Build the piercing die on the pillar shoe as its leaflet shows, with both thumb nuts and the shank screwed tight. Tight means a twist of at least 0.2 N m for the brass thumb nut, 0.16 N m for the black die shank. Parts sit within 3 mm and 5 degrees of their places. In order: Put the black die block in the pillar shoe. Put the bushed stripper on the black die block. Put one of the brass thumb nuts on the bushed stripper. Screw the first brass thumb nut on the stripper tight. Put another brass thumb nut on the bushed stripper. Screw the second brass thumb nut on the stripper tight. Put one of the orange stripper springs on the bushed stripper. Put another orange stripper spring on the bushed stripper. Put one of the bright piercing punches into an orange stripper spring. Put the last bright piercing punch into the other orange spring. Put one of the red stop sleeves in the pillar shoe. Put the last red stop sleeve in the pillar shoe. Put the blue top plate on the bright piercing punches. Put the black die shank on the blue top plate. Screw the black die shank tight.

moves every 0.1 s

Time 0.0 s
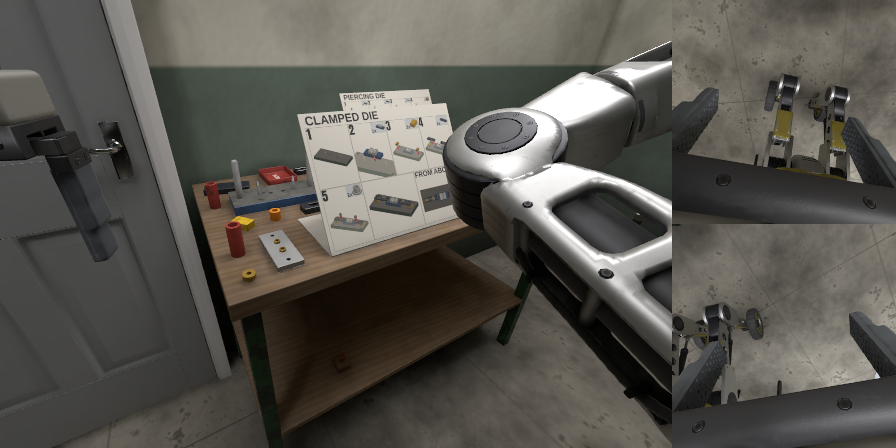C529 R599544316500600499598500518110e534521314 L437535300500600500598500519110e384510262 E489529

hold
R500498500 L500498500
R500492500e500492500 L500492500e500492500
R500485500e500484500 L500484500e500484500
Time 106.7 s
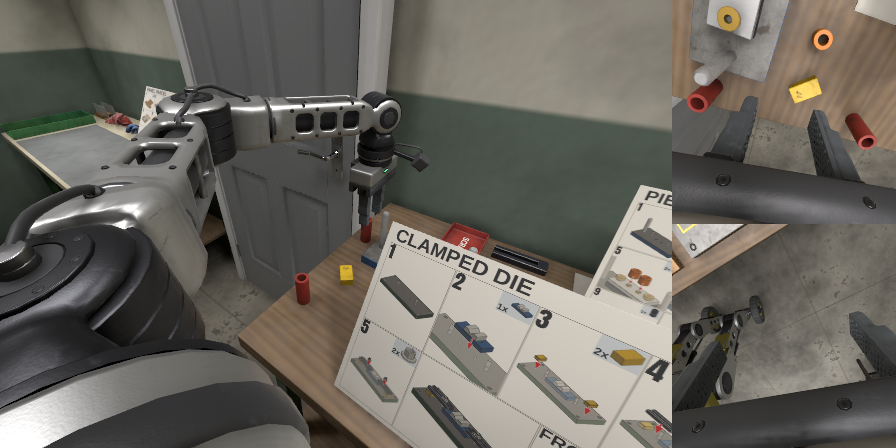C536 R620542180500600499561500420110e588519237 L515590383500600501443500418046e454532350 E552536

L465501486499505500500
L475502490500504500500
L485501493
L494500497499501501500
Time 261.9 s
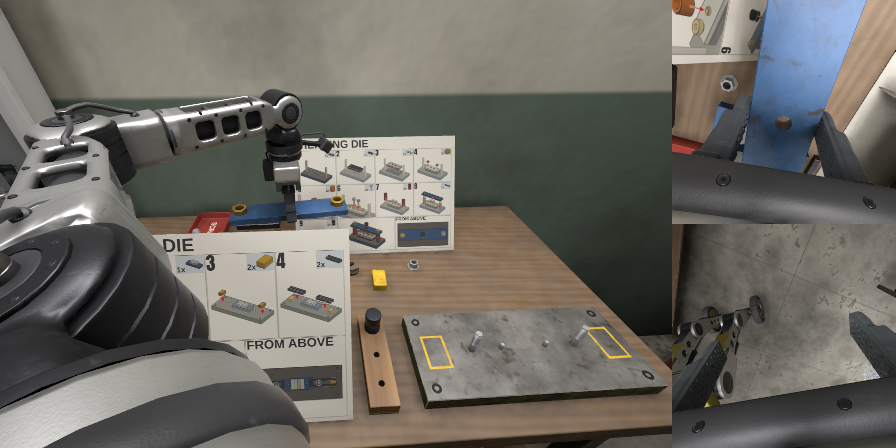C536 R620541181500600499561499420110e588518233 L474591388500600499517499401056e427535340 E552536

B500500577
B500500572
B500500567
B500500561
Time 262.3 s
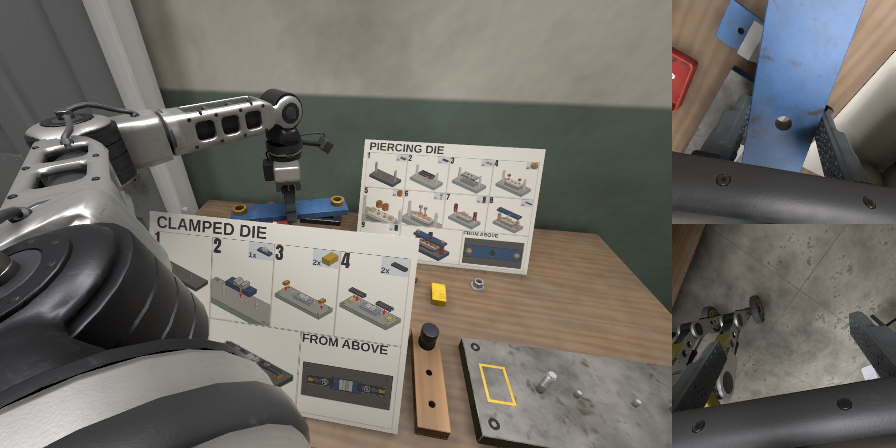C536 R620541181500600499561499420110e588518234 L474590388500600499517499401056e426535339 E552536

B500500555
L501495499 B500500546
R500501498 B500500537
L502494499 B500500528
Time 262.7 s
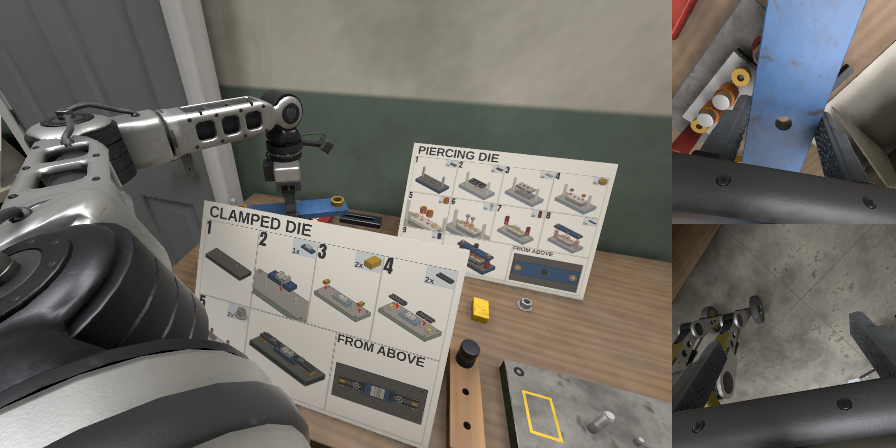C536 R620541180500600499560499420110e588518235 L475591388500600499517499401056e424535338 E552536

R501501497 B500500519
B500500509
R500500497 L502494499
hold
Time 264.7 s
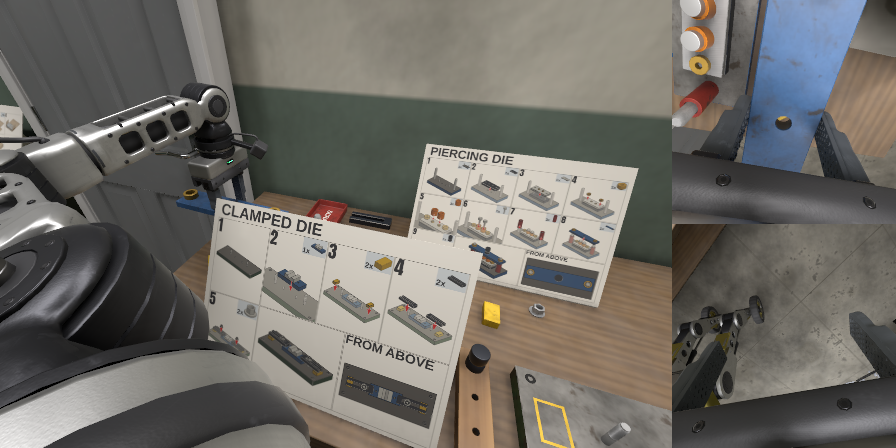C536 R620541180500600499561499420110e588518236 L444587385500600500463500407056e407541323 E552536

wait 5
L501494499
hold
hold
L504494503
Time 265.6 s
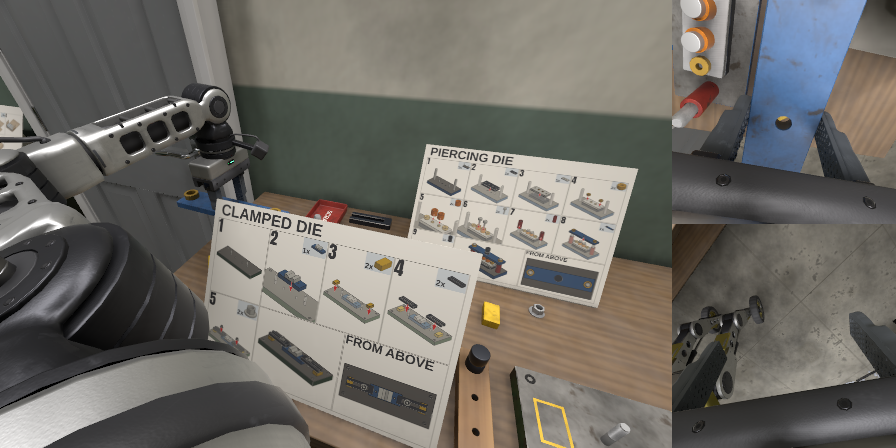C536 R620541180500600499561499420110e588518236 L444587385500600500463500407056e408541323 E552536

L509495509
L518497519
L525498527500501501500
L531499533
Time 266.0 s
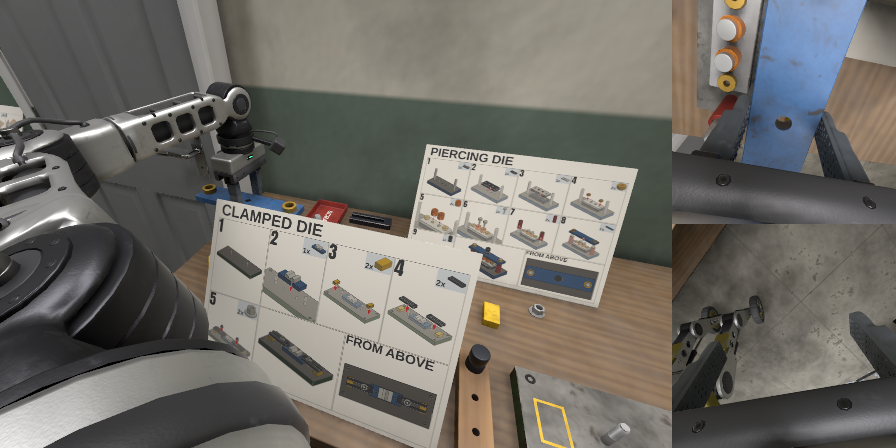C536 R620541180500600499561499420110e588518236 L453588394500600499462499407056e414538330 E552536

L532501534
L529505530
L523510523
L513511513
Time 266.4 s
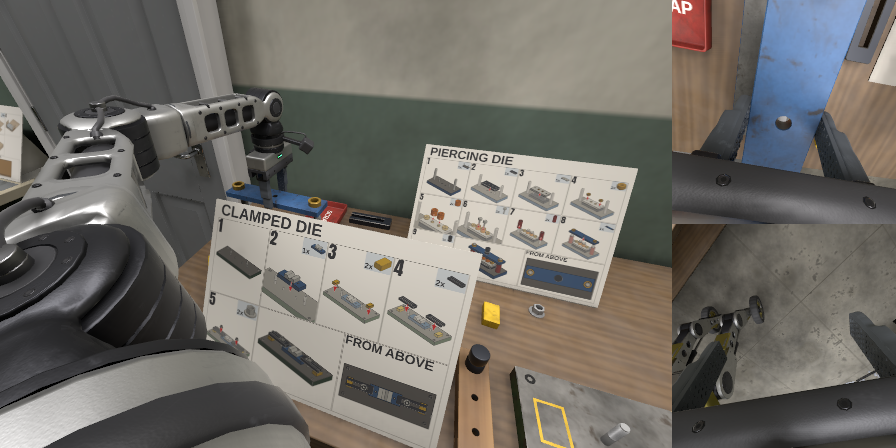C536 R620541180500600499561499420110e588518236 L464594406499600500462499408056e429534342 E552536

L504508505
L499502500
hold
hold
hold
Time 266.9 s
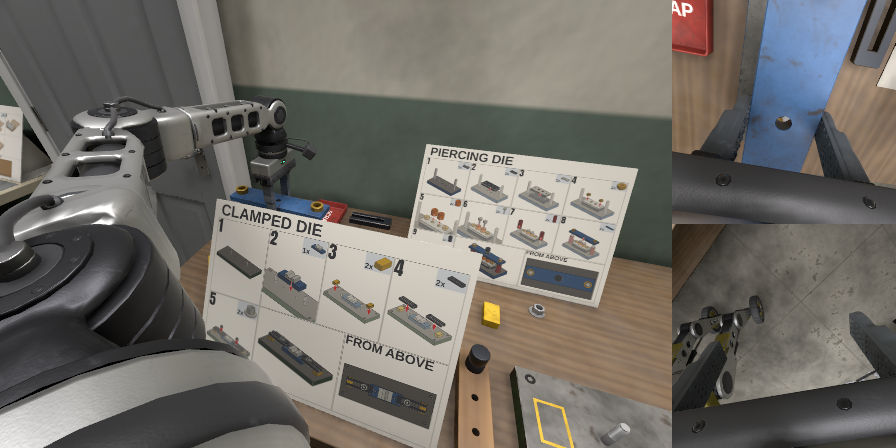C536 R620541180500600499561499420110e588518236 L464597407499600500462500408056e432534343 E552536

hold
L500495499
L501496500
L501498500
L501499499
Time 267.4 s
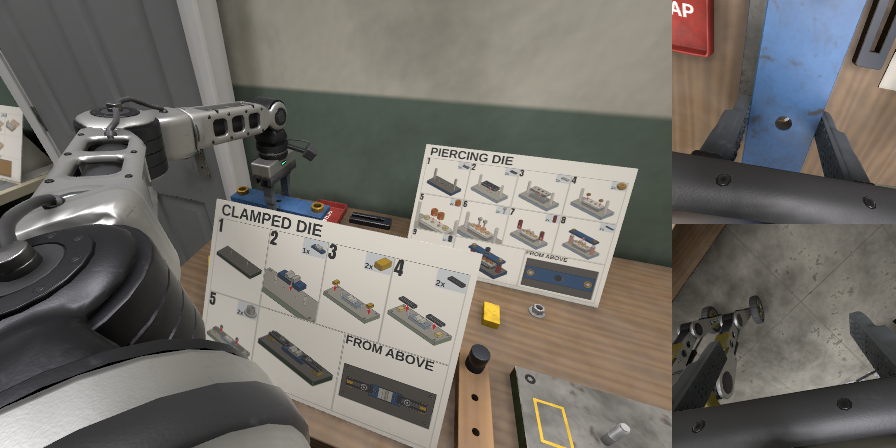C536 R620541180500600499561499420110e588518236 L465598407499600500462500407056e432534343 E552536

L500500499
L500499499
L500498500
L501497500
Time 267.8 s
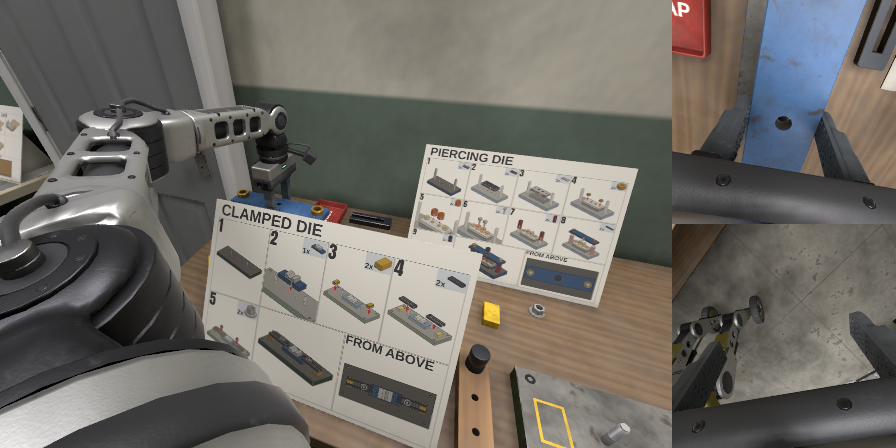C536 R620541180500600499561499420110e588518236 L464600407499600500462499408056e432535343 E552536

hold
hold
L501499500
L501505500
L501509500
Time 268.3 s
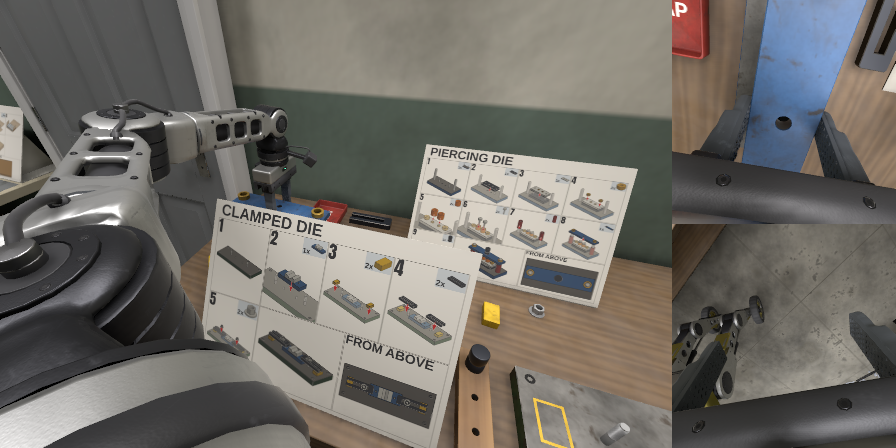C536 R620541180500600499561500420110e588518236 L465602407499600500462499408056e433535344 E552536

L501510499
L501508499
L501504500
L501498500
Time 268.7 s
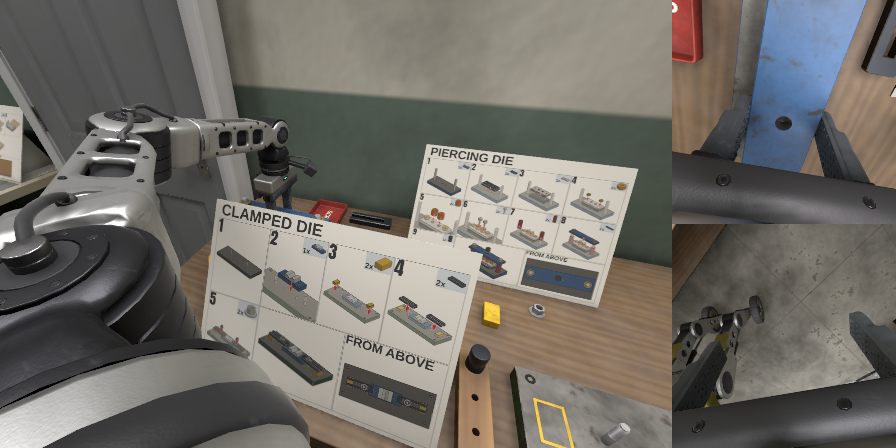C536 R620541180500600499561500420110e588518236 L465607407499600500462500408056e434536344 E552536

hold
hold
L500495500
hold
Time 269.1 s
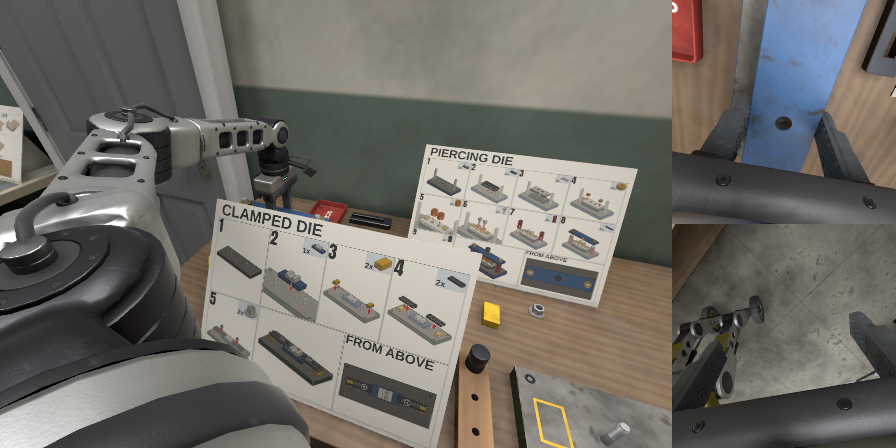C536 R620541180500600499561499420110e588518236 L464607407499600500462500408056e434536344 E552536

hold
hold
L500494499
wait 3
L500499499500500500515
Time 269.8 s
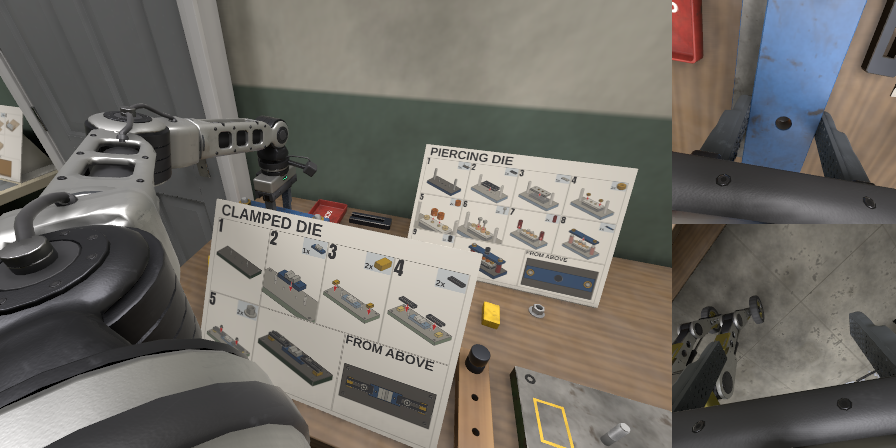C536 R620541180500600499561499420110e588518236 L464607407499600500462500408056e433536344 E552536

L501501500500500500514
hold
L500503500
L499502499500501500500
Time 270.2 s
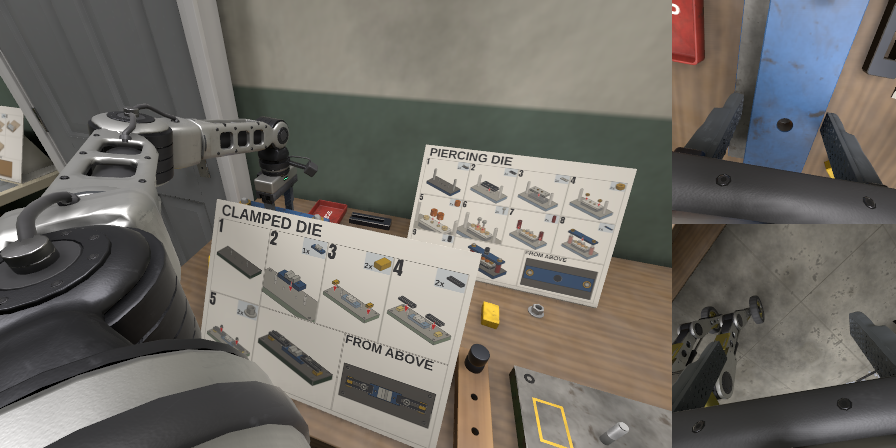C536 R620541180500600499561500420110e588518236 L465607408500600500462500407070e434536344 E552536

hold
hold
L500500501
hold
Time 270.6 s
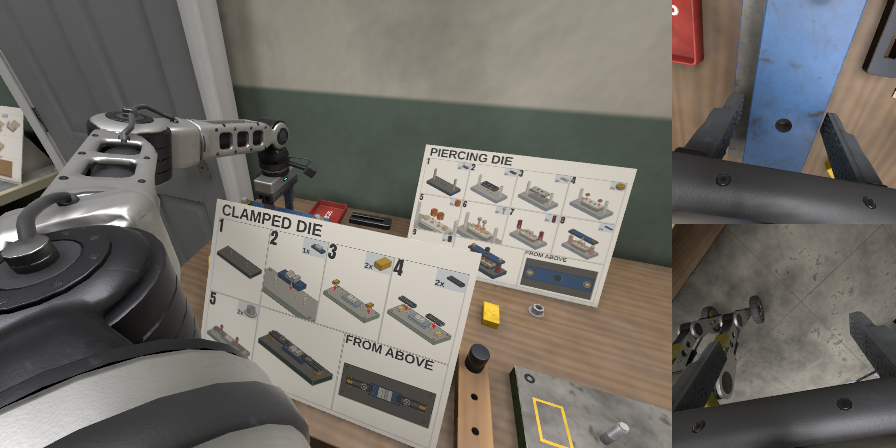C536 R620541180500600499561500420110e588518236 L465607408500600500461500408070e434536344 E552536

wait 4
L499500500
hold
hold
hold
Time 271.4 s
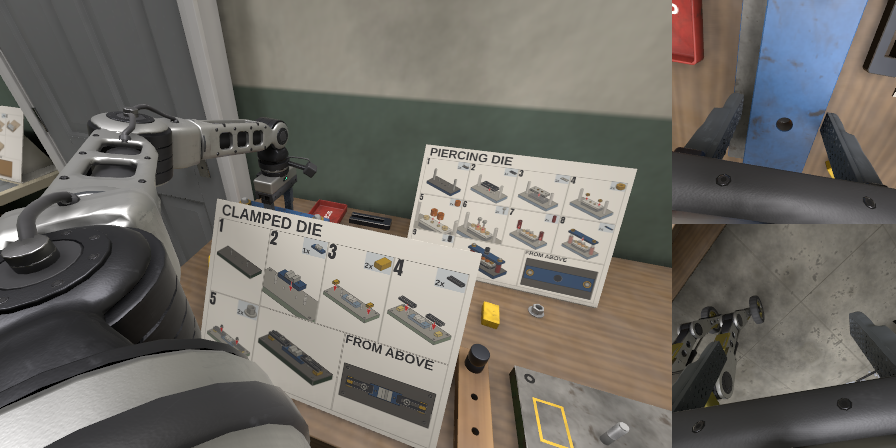C536 R620541180500600499561500420110e588518236 L464607408500600500461500408070e434536344 E552536

L500494500
L500486499500499500500
L504475495500498501500
L509465491499496502500
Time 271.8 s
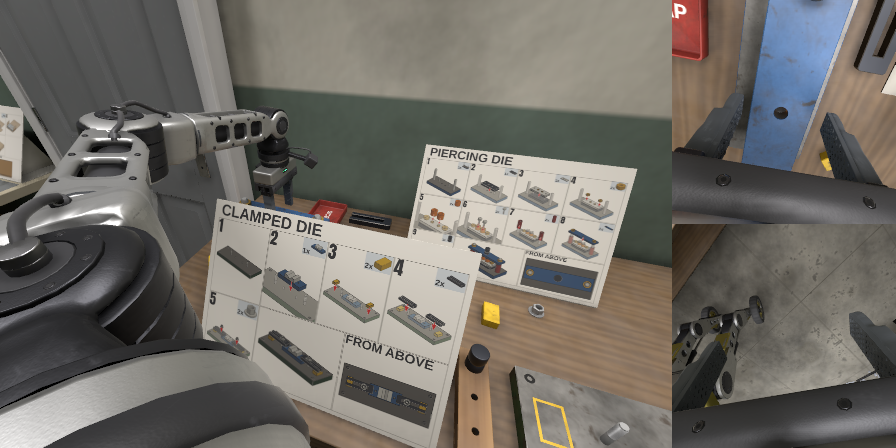C536 R620541180500600499561500420110e588518236 L466600406499600500463500407070e432535344 E552536

L516456486498495502500
L519452483498494502500
L520452480498493503500
L520453479498493503478
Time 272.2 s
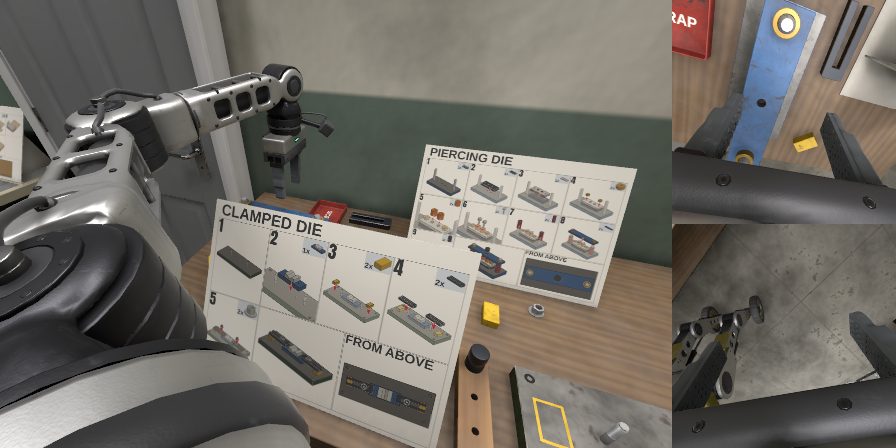C536 R620541180500600499560500420110e588518236 L473579399495600498472496404069e432533343 E552536

L519452481497493503500
L519453483497493503500
L518460484498494503500
L517468484498495503500e512484503
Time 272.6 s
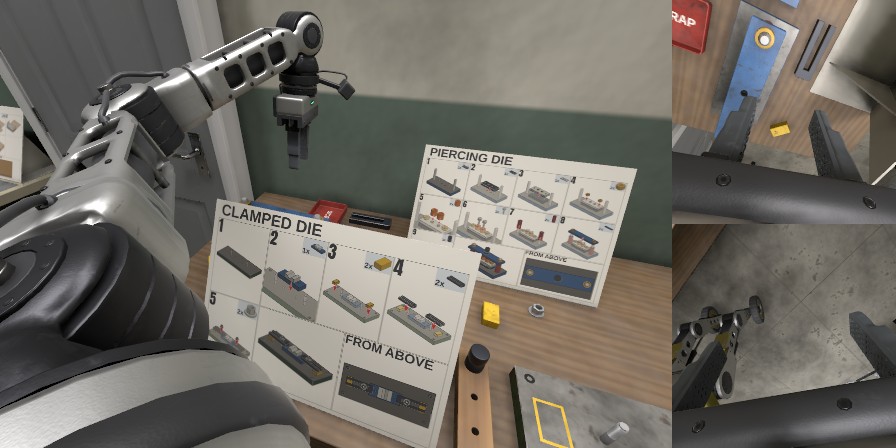C536 R620541180500600499561500420110e588518236 L481561391492599494482493402048e437529346 E552536

L518472483498494502500e510476501
L526473478498492503500e513471500
L534475472498491504500e518470500
L540483469499490504500e521475501
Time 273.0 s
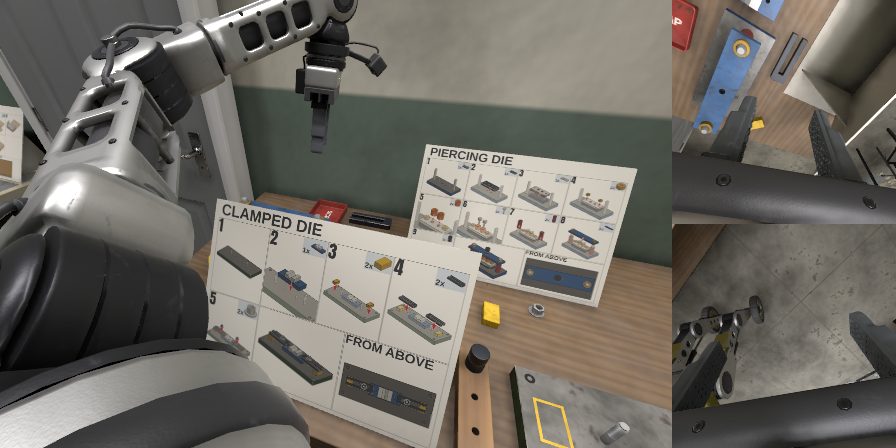C536 R620541180500600499561500420110e588518236 L493549381488599491494490401048e443517346 E552536

L543493468499489504500e523483502
L544503469498489504500e527487503
L545510470498490503500
L545515471499491503500
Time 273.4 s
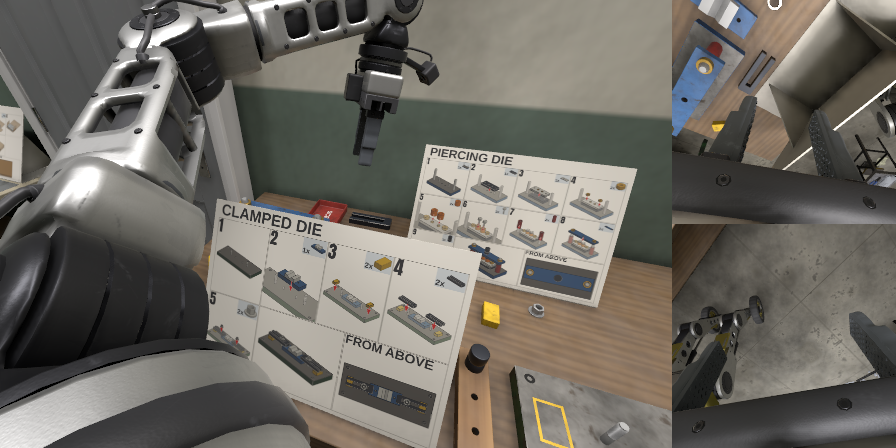C536 R620541180500600499561500420110e588518236 L512551367483598487510489401048e454511347 E552536

L545517471499491503500
L545517471499490504500
L545516471499490504500e540495498
L545515472500490503500e541495496
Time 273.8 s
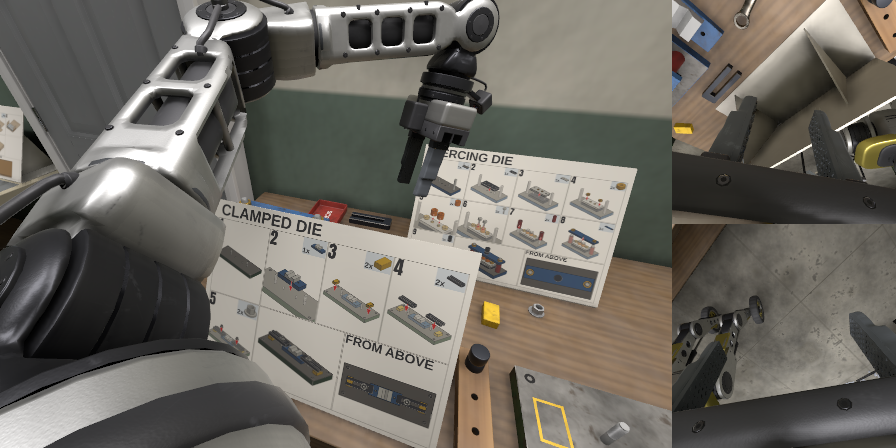C536 R620541180500600499561500420110e588518236 L531558354479596484525489404048e470509347 E552536

L544515472500491503500e542498494
L543515472500491503500
L542516472500490504500
L539520471500490504500
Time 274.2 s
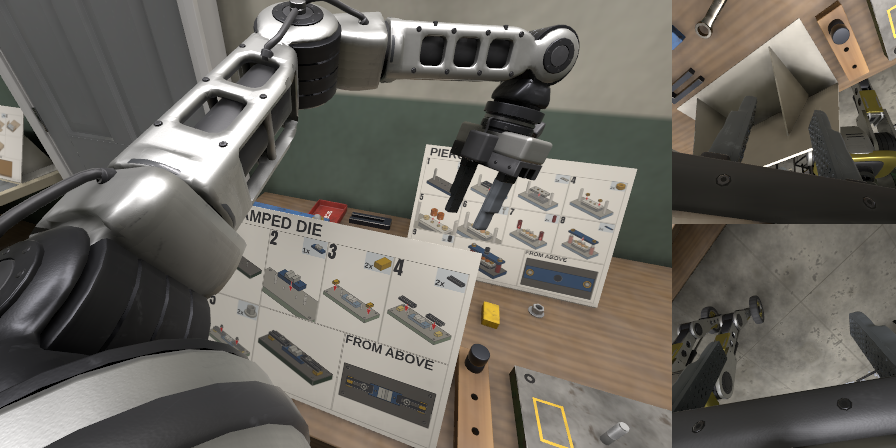C536 R620541180500600499561500420110e588518236 L549565342476595481539492408048e489510343 E552536

L535526470500490505500
L529535471500489505500e534514488
L523543473500489505500e529517489
L514549476500490504500e522520493
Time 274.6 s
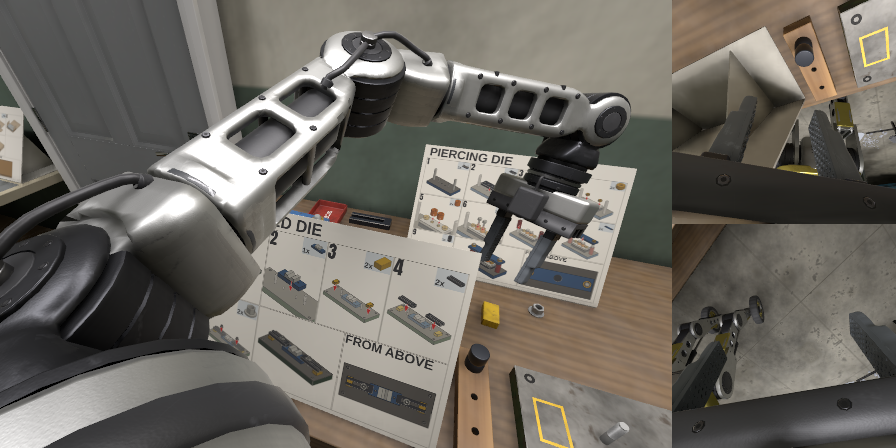C536 R620541180500600499561500420110e588518236 L561581329471593477554496416048e504516338 E552536

L506551478501491504500
L499548482501492504500
L496541487500494503500
L496529491500496502500
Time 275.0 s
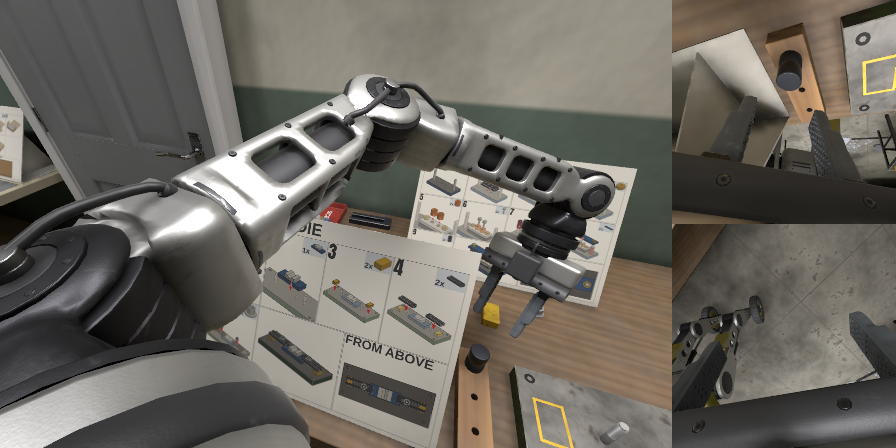C536 R620541180500600499561500420110e588518236 L560601322469591474563499422048e509526337 E552536

L497518493500497501500
L498508496
hold
L500499500500500500500
hold
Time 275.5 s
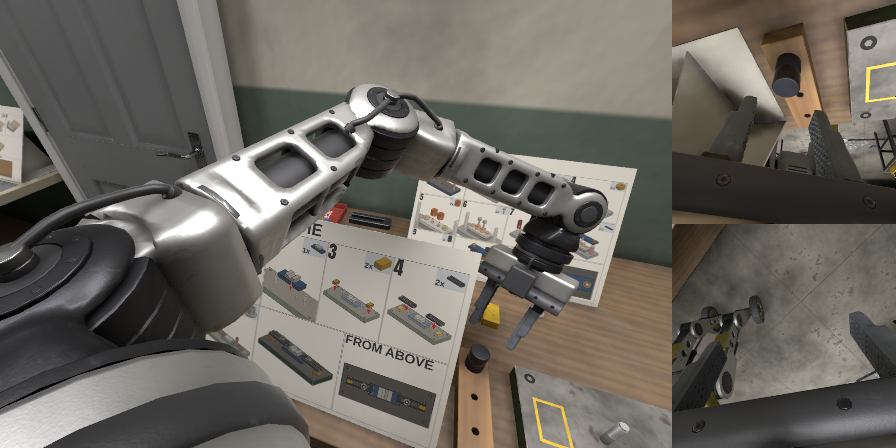C536 R620541180500600499561500420110e588518236 L559604321469591474564500423048e509528337 E552536

L500500500500500500495
L499505499
L497510497
L495516496
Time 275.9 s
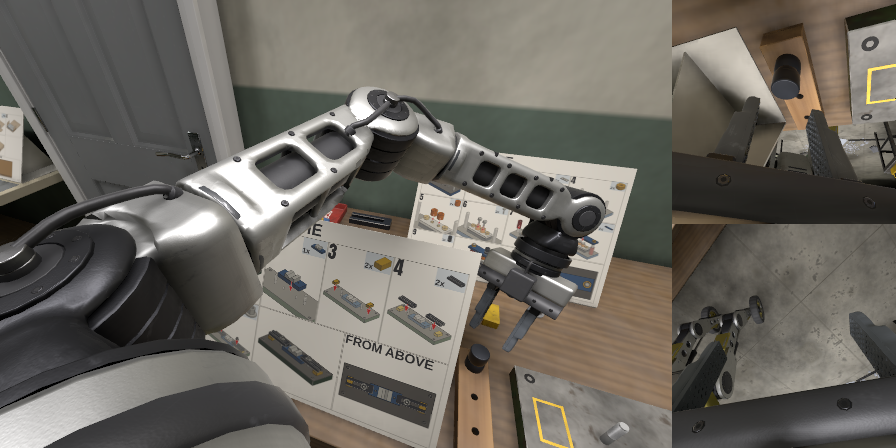C536 R620541180500600499561500420110e588518236 L559606320469591474564500423043e509529337 E552536

L494520497e501505500
L495522498e503507499
L498522499e504510498
L499519500e503513499
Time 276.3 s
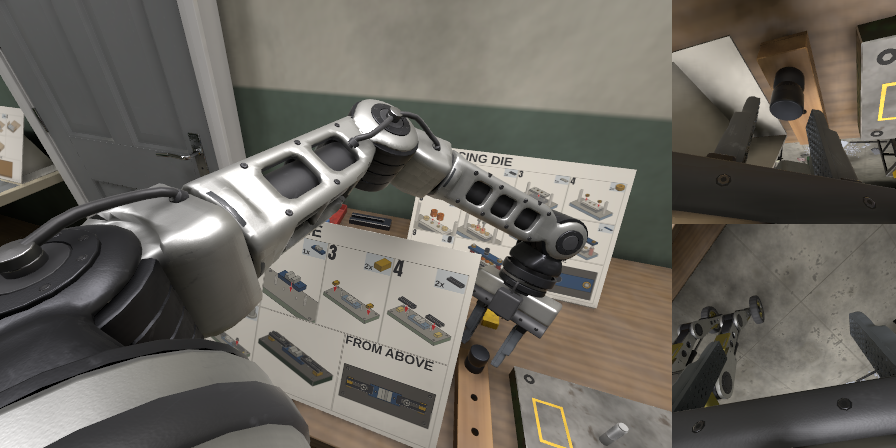C536 R620542180500600499561500420110e588519237 L557615319468591474564500423043e510533337 E552536

L500513499
L500506500
hold
hold
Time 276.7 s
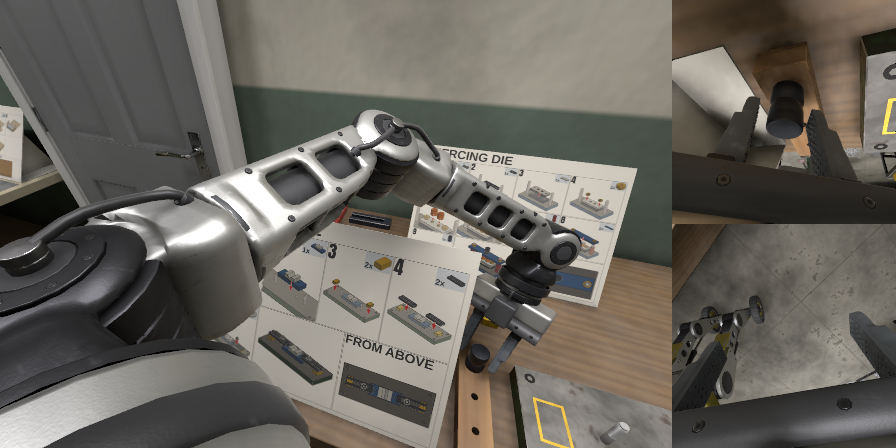C536 R620541180500600499561500420110e588518236 L557618319468591474564500423043e510535337 E552536

L500500500500500500460
L500500500500500501460
L500500500500500501469
L500500500500500500500
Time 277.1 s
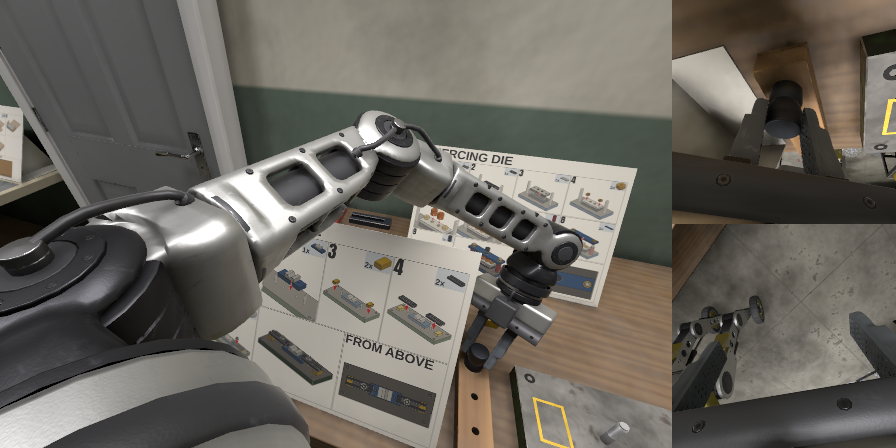C536 R620541180500600499561500420110e588518236 L557618319468591474564501423029e510536336 E552536

hold
hold
L501494500
L502486500
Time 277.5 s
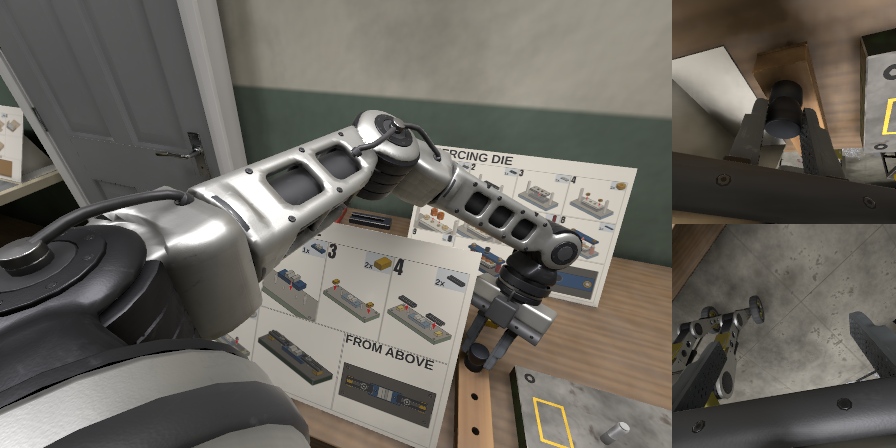C536 R620541180500600499561500420110e588518236 L557618319468591474564500423029e510535337 E552536

L505473503501498500500
L509465508503496499500
L515462520505492498500e501478498
L519464533507488498500
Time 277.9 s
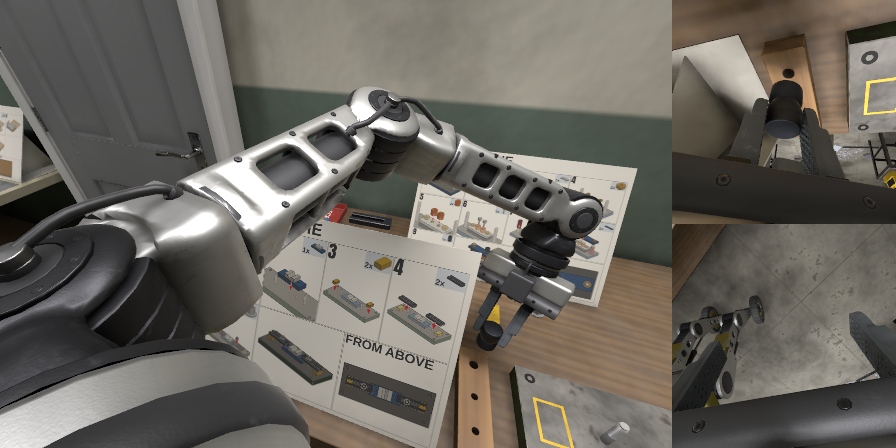C536 R620541180500600499561500420110e588518236 L561604323471593476569503428029e510528337 E552536

L517469540508486497500
L510475541508484497500
L499481541508483497500
L489486540508483497500
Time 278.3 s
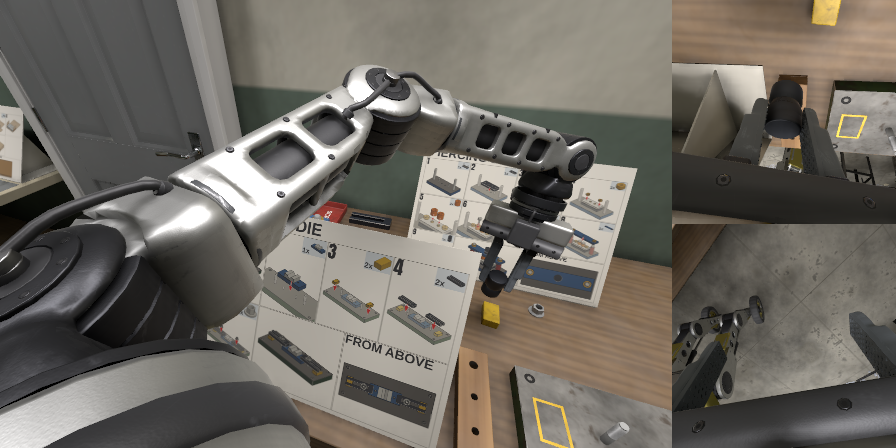C536 R620541180500600499561500420110e588518236 L566593341480596481584507446029e508523337 E552536

L482492539507483497500e475490513
L477497538506483497500e472490513
L473502537506483497500e466497515
L470504537506482496500e462504517
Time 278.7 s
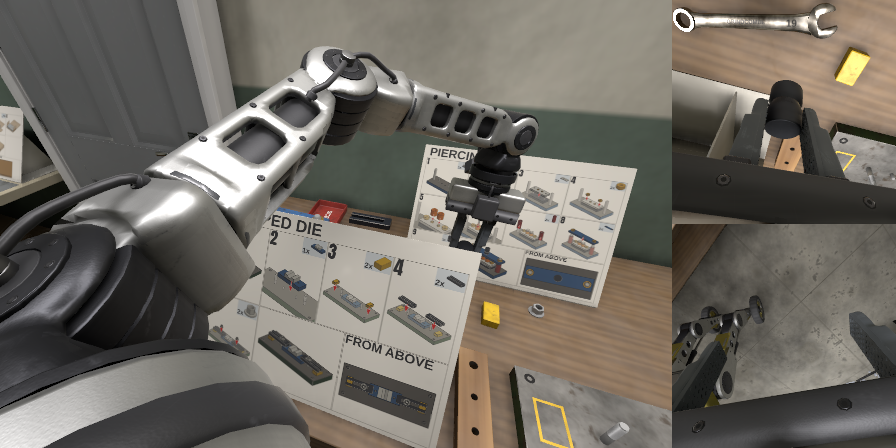C536 R620541180500600499561500420110e588518236 L556592357489599487595507470029e496520344 E552536

L469505536505482496500e464504514
L470505537504482496500e468502510
L471504537504483496500e471503508
L472503537504483496500e472507507
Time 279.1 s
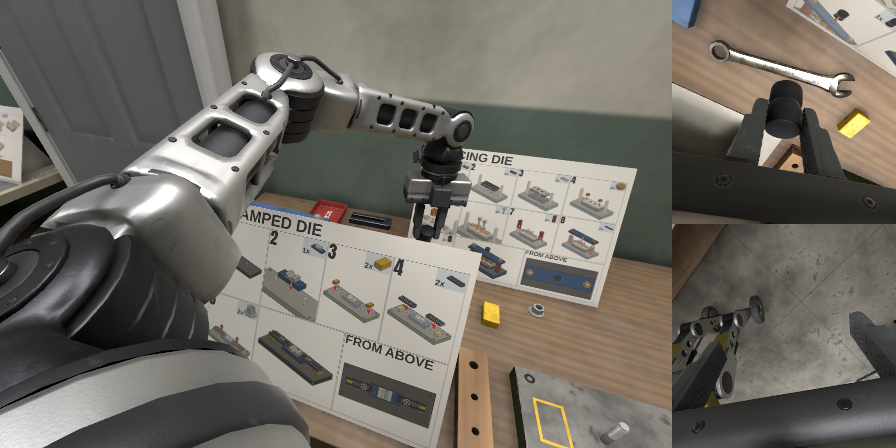C536 R620541180500600499561500420110e588518236 L544595373498600491600501497029e481522349 E552536

L471504537504482496500e472510506
L470506538504482495500e474510505
L468506539503482495500e477507503
L467505539502482495500e479506501
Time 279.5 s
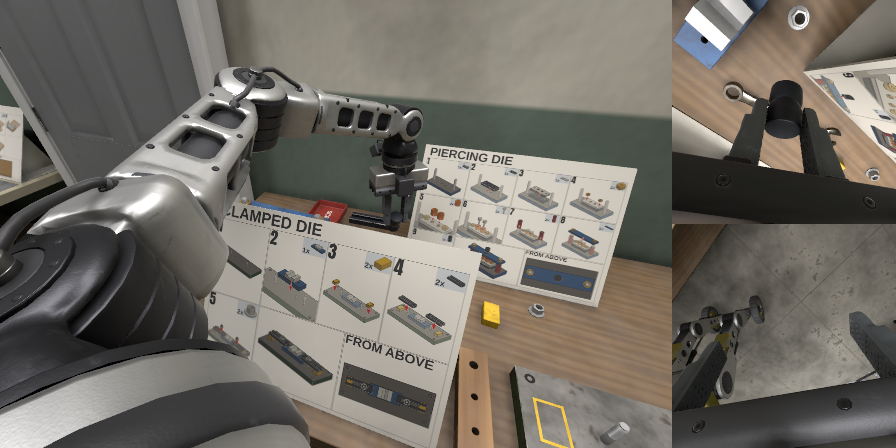C536 R620541180500600499561500420110e588518236 L531597390507600497597494523029e470526351 E552536

L467504538502482494500e481508502
L468504537502482494500e484508501
L470502535502482494500e489505501
L472502532501482495500
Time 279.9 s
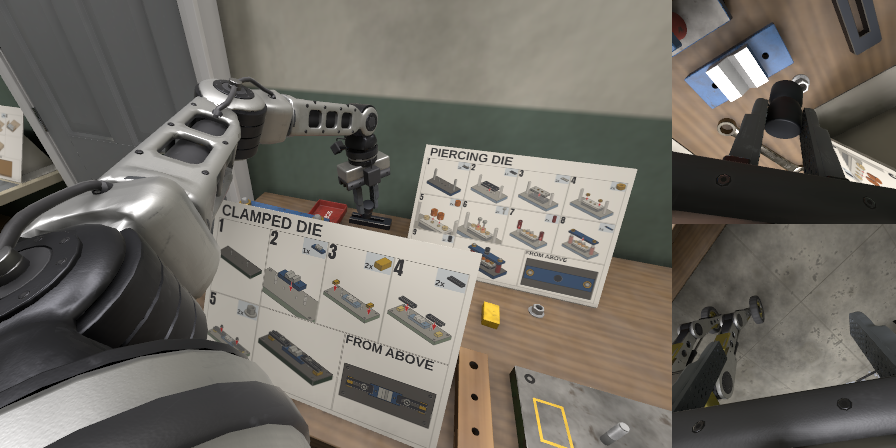C536 R620541180500600499561500420110e588518236 L518599406516599502586485548029e463529351 E552536

L474500528500482495500
L476499522500482495500
L477497517499482495500
L478495512499482495500
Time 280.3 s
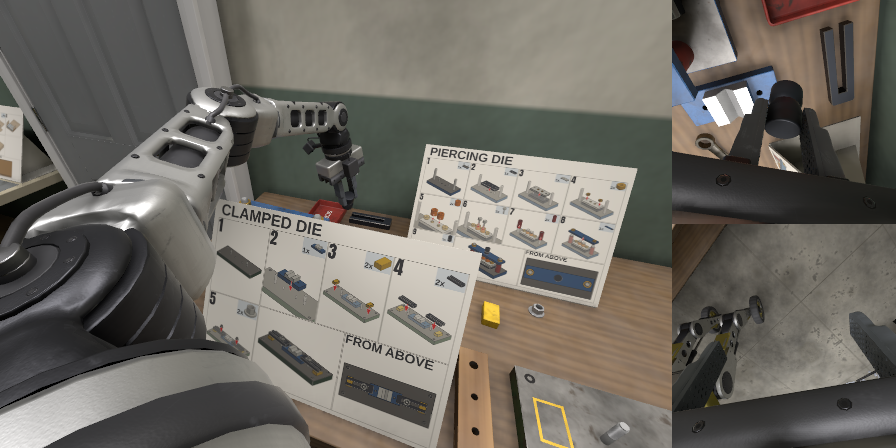C536 R620541180500600499561500420110e588518236 L507599416522597506569480569029e460531351 E552536

L479494507498482495500
L480493502498482495500
L481492498497482495500
L483491496497482495500
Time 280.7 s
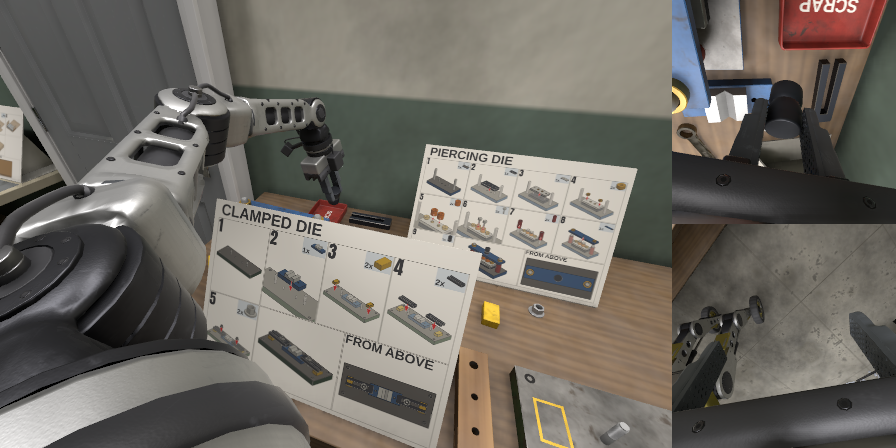C536 R620541180500600499561500420110e588518236 L499596418527596510546478586029e450531350 E552536

L484490496496482496500
L483490495496483496500
L483491495496483495500
L483491496496482495500
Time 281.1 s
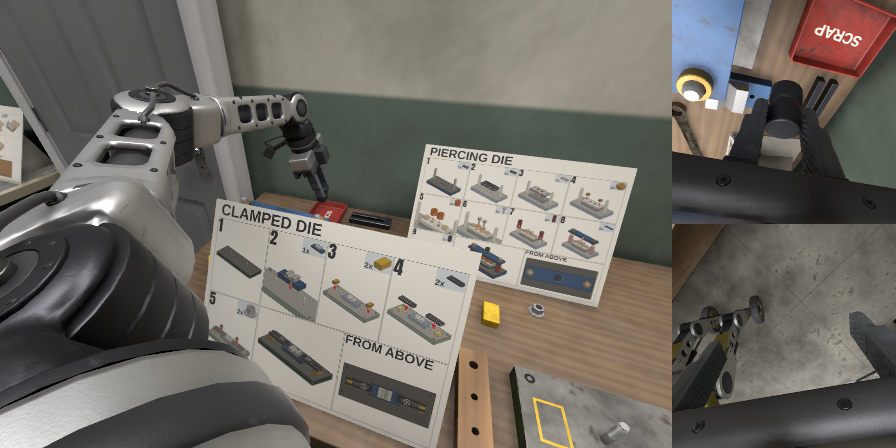C536 R620541180500600499561500420110e588518236 L491592417530595512521481596029e440531347 E552536

L483490496495482495500
L483490496495483495500
L483489495495483495500
L483489495496482495500
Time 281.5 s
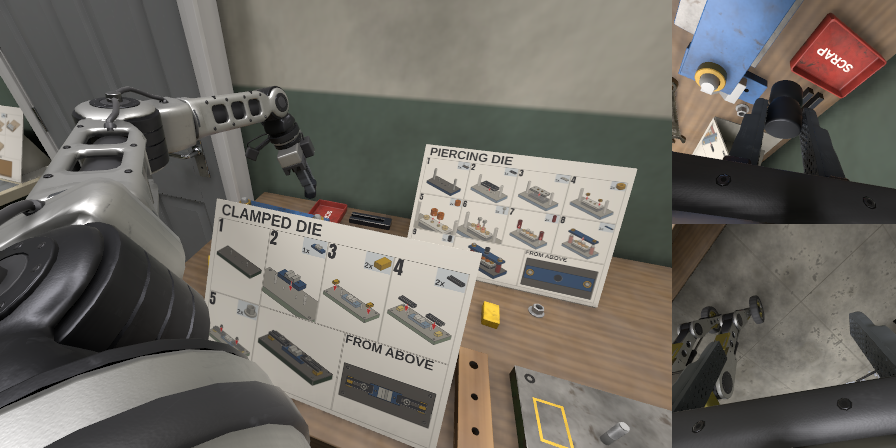C536 R620541180500600499561500420110e588518236 L484588415534593514493488599029e432532343 E552536

L483489494495482495500
L483490495495483495500
L485492495495485495500
L487493496496487496500
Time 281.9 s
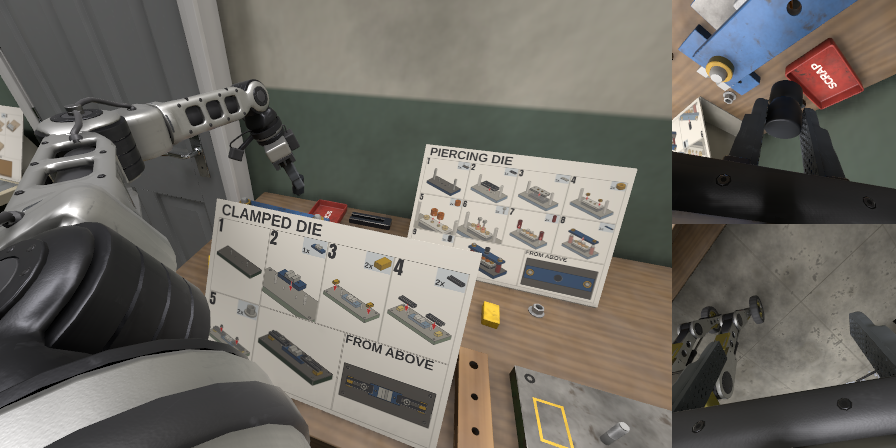C536 R620541180500600499561500420110e588518236 L477584413537592516468497595029e425535339 E552536

L491494497497490497500
L494496497498494498500
hold
hold
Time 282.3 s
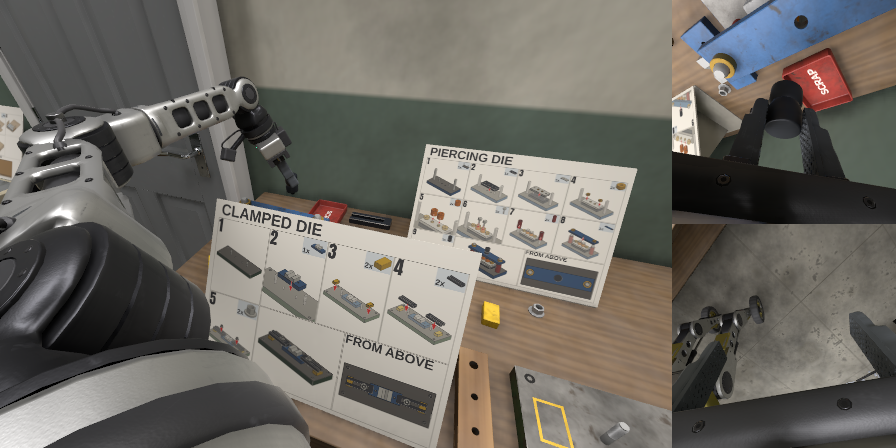C536 R620541180500600499561500420110e588518236 L474583412538591517458501591029e422536337 E552536

L501499500500500500500
hold
L499500500
L496500498
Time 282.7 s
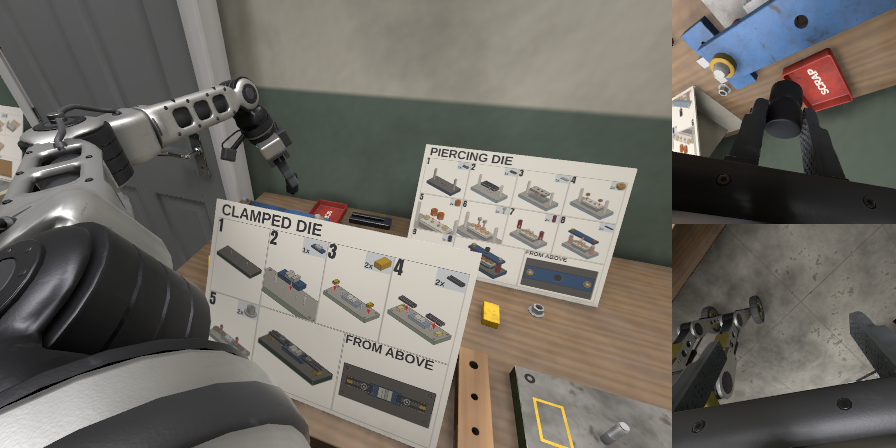C536 R620541180500600499561500420110e588518236 L474583412538591517458501591029e422536337 E552536

L492502496
L484506493
L477511491e486513486
L482518491
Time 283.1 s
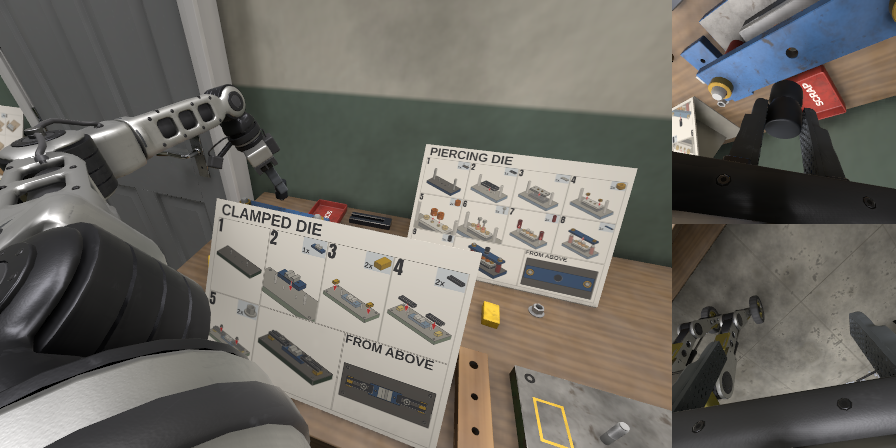C536 R620541180500600499561500420110e588518236 L466586409538591517458501591029e418539334 E552536

L492523494
L496520498
L498512500
L499505501
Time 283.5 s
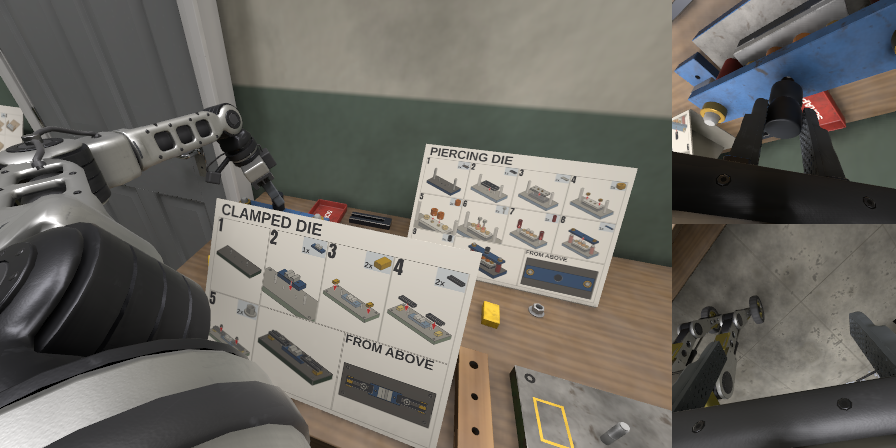C536 R620541180500600499561500420110e588518236 L465594408538591517458501591029e416540332 E552536

hold
hold
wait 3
L500500499501500500500
hold
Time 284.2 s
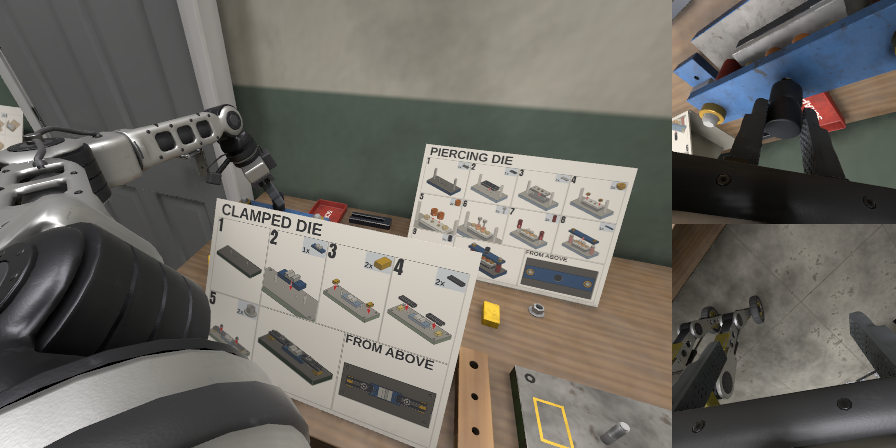C536 R620541180500600499561500420110e588518236 L465594408538591517458501591029e416540332 E552536

L500502499
L500503500
L500504500
L500504499
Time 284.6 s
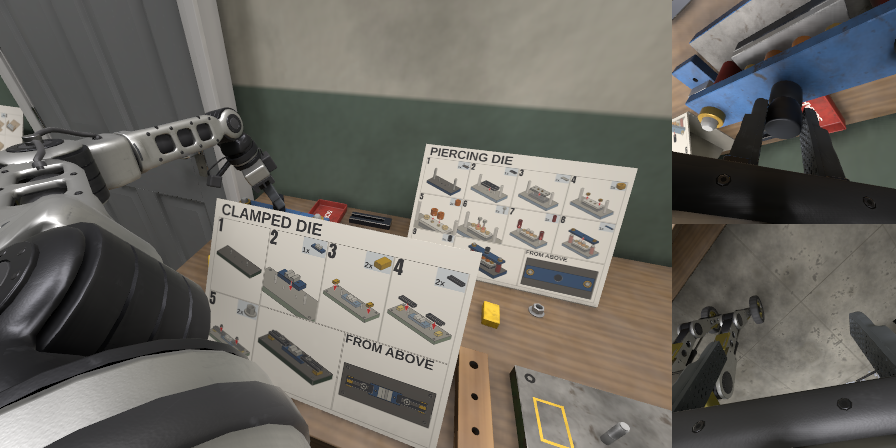C536 R620541180500600499561500420110e588518236 L465595408538591517458500591029e416540332 E552536

hold
hold
L499503500
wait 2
L500500500
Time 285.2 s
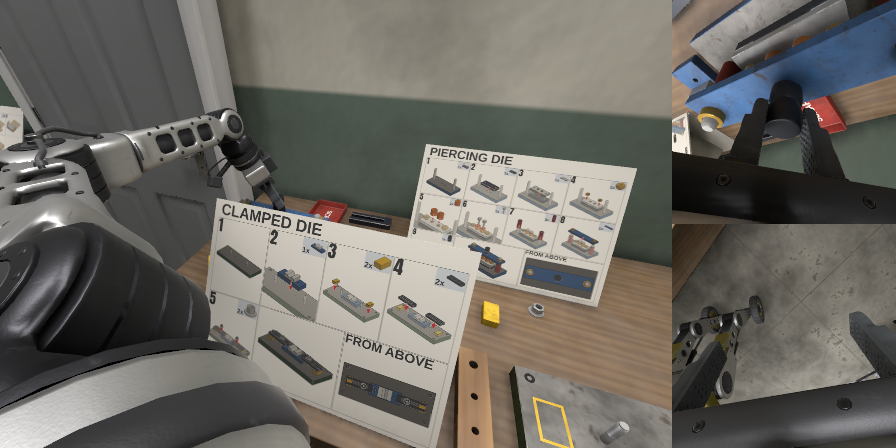C536 R620541180500600499561500420110e588518237 L465596408538591517458500591029e416540332 E552536

hold
hold
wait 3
L500500500500505500500
L500500500500511500500
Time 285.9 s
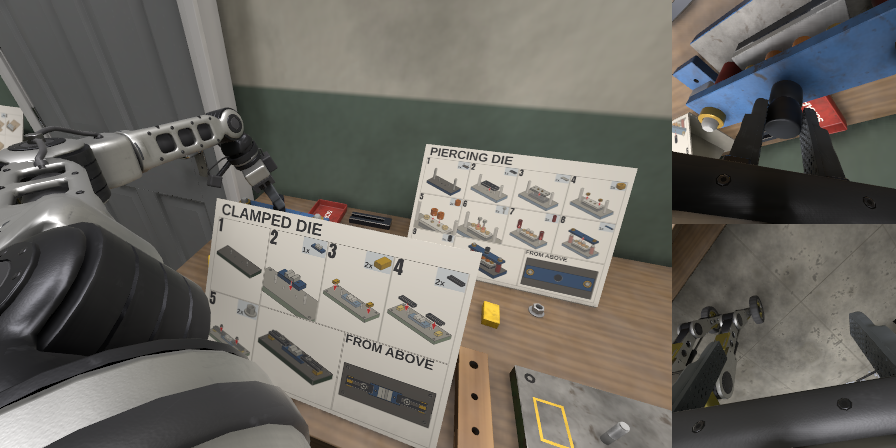C536 R620541180500600499561500420110e588518236 L465596408538591516461500592029e416540333 E552536

L500501499501513500500
L500501499501513500500
L500501499500514500500
L501501499500514500500
